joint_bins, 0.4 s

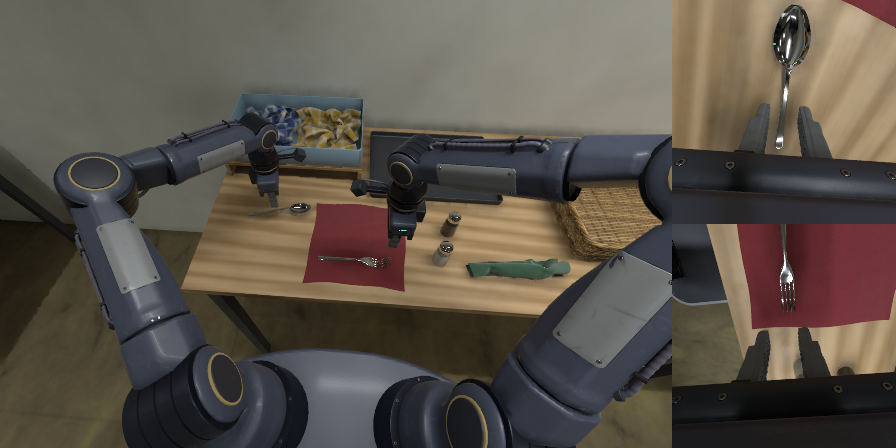R joints 1 32 30 107 -40 60 -38, 416 -90 152, 0 0 -100, 100 -1 0, 28. L joints 30 61 52 77 -68 76 -44, 570 226 65, 0 0 -100, -98 -21 0, 28. Torso joints 571. Base. Head 5 55. Camera 46 7 714, 57 5 -82, 9 -100 0

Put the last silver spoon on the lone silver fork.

128 128 128 128 128 128 128 66 128 136 121 128 123 118 130 65 128 128 128 128 128 128
